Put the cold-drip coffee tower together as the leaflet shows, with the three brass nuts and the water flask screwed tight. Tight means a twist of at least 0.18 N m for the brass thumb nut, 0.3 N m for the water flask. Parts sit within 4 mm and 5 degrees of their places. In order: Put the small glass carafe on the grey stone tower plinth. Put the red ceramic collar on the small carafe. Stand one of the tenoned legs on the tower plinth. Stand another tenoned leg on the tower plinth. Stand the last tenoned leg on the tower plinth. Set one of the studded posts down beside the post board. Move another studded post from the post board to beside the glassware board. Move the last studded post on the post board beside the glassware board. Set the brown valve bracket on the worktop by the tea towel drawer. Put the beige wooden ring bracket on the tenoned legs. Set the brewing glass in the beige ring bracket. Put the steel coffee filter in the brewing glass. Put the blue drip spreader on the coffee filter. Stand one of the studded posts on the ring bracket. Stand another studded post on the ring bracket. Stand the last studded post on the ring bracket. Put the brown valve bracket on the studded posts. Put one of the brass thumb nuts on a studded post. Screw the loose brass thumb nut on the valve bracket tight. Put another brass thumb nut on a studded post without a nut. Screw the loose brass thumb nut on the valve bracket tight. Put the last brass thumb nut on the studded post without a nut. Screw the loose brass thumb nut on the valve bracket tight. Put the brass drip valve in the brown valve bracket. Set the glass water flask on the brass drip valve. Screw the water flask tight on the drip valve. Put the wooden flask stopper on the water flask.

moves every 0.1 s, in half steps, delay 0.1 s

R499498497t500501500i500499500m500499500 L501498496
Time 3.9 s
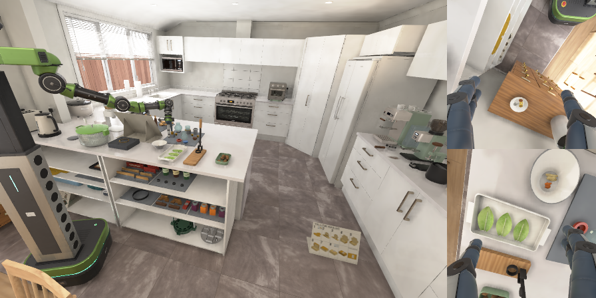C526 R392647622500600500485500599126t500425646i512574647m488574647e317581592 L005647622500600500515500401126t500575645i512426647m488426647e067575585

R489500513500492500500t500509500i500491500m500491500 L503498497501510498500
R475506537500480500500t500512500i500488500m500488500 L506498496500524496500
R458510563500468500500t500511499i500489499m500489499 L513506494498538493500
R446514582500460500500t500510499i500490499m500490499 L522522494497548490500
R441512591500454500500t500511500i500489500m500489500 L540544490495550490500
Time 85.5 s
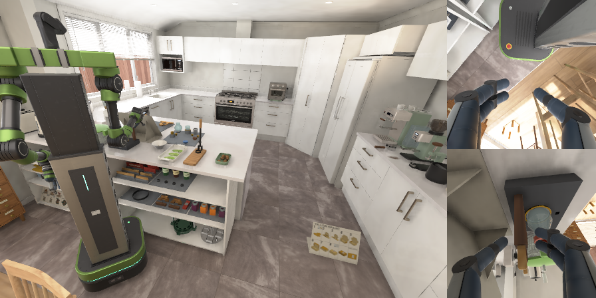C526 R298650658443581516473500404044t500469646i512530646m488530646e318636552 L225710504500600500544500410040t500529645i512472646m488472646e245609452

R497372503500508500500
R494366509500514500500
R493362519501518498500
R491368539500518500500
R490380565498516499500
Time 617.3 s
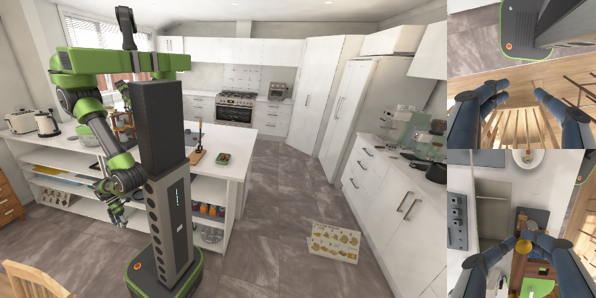C526 R298612659500600500495500400012t500485643i512508644m488520646e355590587 L365708433500600499585500447040t500529645i512472646m488472646e409607399

R497500497500492500500
R497498497502482501500t500519492i500494497m500478492
R497498497502480501500t500507498i500498499m500492498
Rt500499500i500501500m500501500
R500494496500492500500t500498500i500502500m500502500
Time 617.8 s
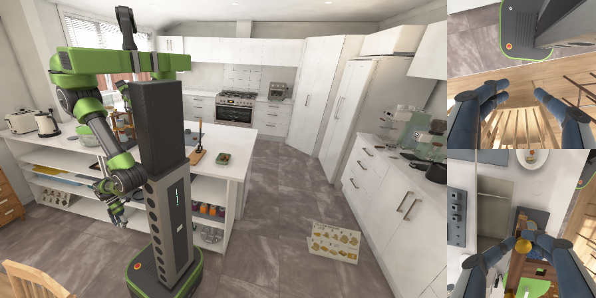C526 R298612659500600500502500400014t500484644i512508644m488520647e356590587 L365708433500600499585500447040t500529645i512472646m488472646e409607399

R500490496t500497500i500503500m500503500
Rt500497500i500504500m500504500
Rt500493500i500514501m500504500
Rt500494501i500516502m500501500
Ri500515502
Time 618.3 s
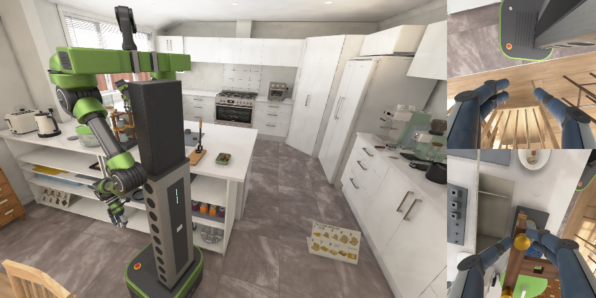C526 R298611659500600500505500400028t500477644i512518645m488525647e356591587 L365708433500600499585500447040t500529645i512472646m488472646e409607399

Rt500499501i500506501
Ri500499500
hold
R503498499
hold
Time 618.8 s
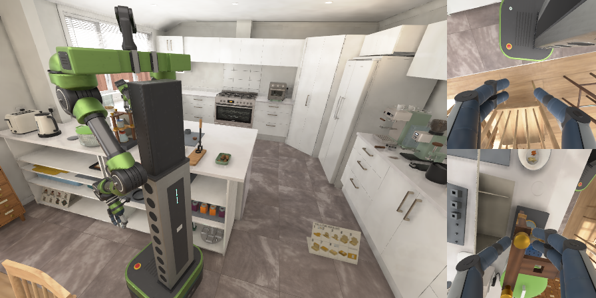C526 R298611659500600500505500400033t500475646i512525646m488525647e356590587 L365708433500600499585500447040t500529645i512472646m488472646e409607399

R504498500
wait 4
R499500497
Rt500504500i500496500m500495500
Rt500510500i500489500m500489500
R499498497t500508498i500495499m500494498
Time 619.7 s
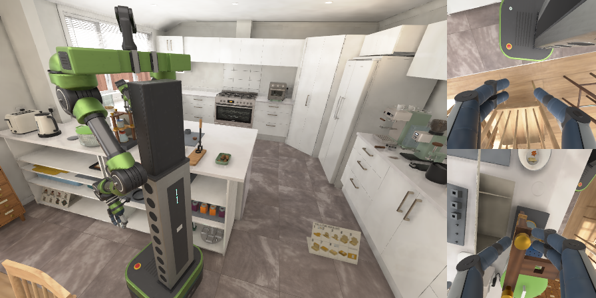C526 R298611659500600500505500400031t500476646i512524646m488524647e356591587 L365708433500600499585500447040t500529645i512472646m488472646e409607399

R501500498t500502500i500498500m500497500
R501502498t500504499i500498500m500496499
R501504498t500516494i500488497m500486496
R501506496500504500500t500526487i500480492m500478491
R501506496500534500500t500530484i500477490m500474489
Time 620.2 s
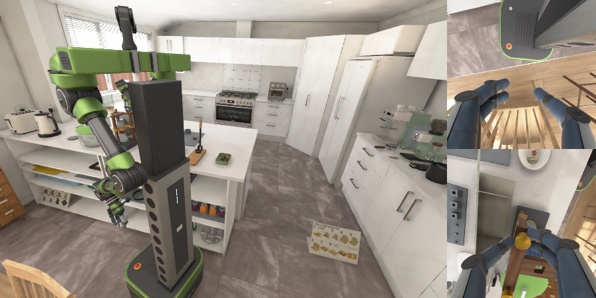C526 R298611659500600500505500400019t500482645i512517646m488519647e356590587 L365708433500600499585500447040t500529645i512472646m488472646e409607399

R501504496500564500500t500528485i500479490m500475489
R499504497500564500500
Ri500480491m500474489
hold
hold
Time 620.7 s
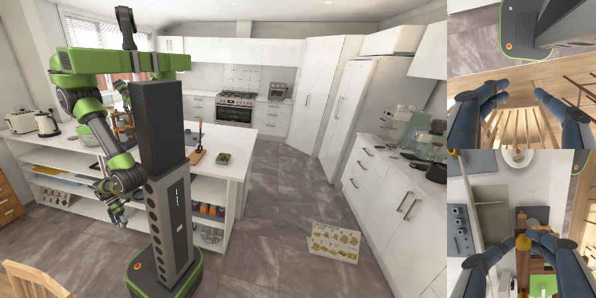C526 R298612659500600500477500403015t500484644i512514645m488518646e353587588 L365708433500600500585500447040t500529645i512472646m488472646e409607399

R501502498
hold
hold
R499502497500528500500
R499502497500550500500
R499502497502550501500
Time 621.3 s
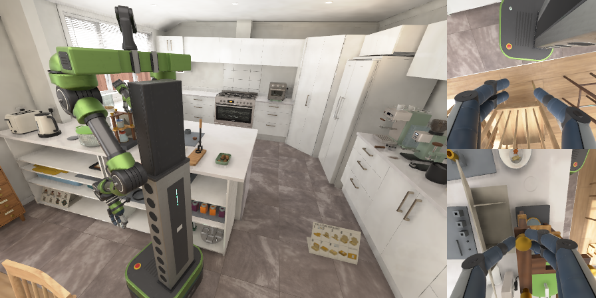C526 R298612659500600500473500404015t500484644i512514645m488518647e353586588 L365708433500600500585500447040t500529645i512472646m488472646e409607399

R498502499503534499500i500484493m500472488
R498502499
hold
R498502499500504500500i500487495m500471487
hold
